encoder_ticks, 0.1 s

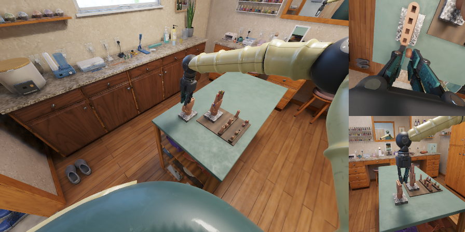R joints 114 -14 66 78 -58 -65 -93, 633 396 186, 0 6 -100, -11 -99 -6, 16. Torso joints 654. Base. Camera 112 52 684, 54 45 -72, 64 -77 0
3350,1886,2801,2930,1392,1305,985,16,654,0,0,2048

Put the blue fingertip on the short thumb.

3340,1867,2797,2919,1386,1316,994,9,655,0,0,2048
